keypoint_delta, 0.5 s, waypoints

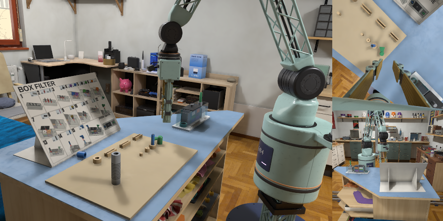R 20 337 1050, 1 100 2, -12 -2 99, 42. Base. Camera 465, 2 29 96, 100 -6 0

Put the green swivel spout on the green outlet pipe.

R481524467502499495494501493 B500500500
